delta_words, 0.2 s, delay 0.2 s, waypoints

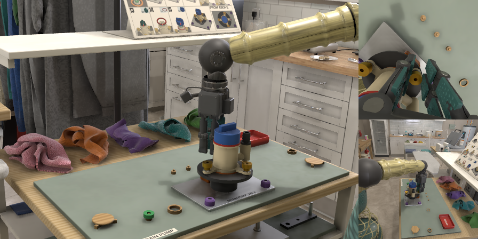R 98 427 1158, 0 100 0, 41 0 91, 22. Camera 533, 1 30 95, 100 -3 0

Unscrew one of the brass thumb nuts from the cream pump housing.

R right 3 away 6 cw 22 open 9
